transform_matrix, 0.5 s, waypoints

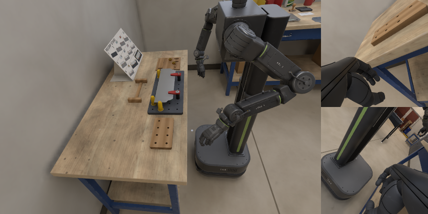R 168 -371 711, 0 1 -100, -20 98 1, 21, tips 13 16 91, 14 63 92, 5 36 62, -8 33 56, -18 33 50. L 193 422 850, 15 9 -99, -85 -50 -17, 22, tips 13 -22 104, 20 -57 105, 5 -57 105, -8 -34 55, -18 -33 50. Base. Camera 273 950 1593, 17 -72 -68, -99 -13 -11
right matrix: -0.980 -0.201 0.001 0.168 -0.201 0.980 0.010 -0.371 -0.003 0.009 -1.000 0.711; gripper: 0.021; thumb: 0.013 0.016 0.091; index: 0.014 0.063 0.092; middle: 0.005 0.036 0.062; ring: -0.008 0.033 0.056; little: -0.018 0.033 0.050
left matrix: 0.504 -0.851 0.145 0.193 -0.864 -0.495 0.092 0.422 -0.006 -0.172 -0.985 0.850; gripper: 0.022; thumb: 0.013 -0.022 0.104; index: 0.020 -0.057 0.105; middle: 0.005 -0.057 0.105; ring: -0.008 -0.034 0.055; little: -0.018 -0.033 0.050
base: 0.000 0.000 0.000

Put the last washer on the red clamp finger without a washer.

right matrix: -0.980 -0.201 0.005 0.168 -0.201 0.980 0.005 -0.366 -0.006 0.003 -1.000 0.699; gripper: 0.022; thumb: 0.013 0.015 0.090; index: 0.014 0.063 0.091
left matrix: 0.504 -0.851 0.145 0.193 -0.864 -0.496 0.092 0.423 -0.007 -0.172 -0.985 0.848; thumb: 0.013 -0.022 0.105; index: 0.020 -0.056 0.105; middle: 0.005 -0.057 0.106; ring: -0.009 -0.034 0.055; little: -0.018 -0.033 0.049
